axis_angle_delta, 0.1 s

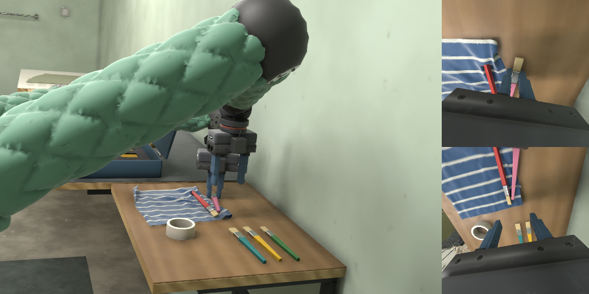R 750 187 107, 0 0 -100, 100 0 0, 60. L 790 339 13, -1 0 -100, 95 -31 -1, 16. Camera 215 -846 476, 43 87 -24, 90 -41 11

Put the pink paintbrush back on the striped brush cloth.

right position: 0.0 0.0 0.0; rotation: 0.56 0.81 0.19 0.1
left position: 0.0 0.0 -0.1; rotation: -0.21 -0.98 0.03 0.1; gripper: 1.4
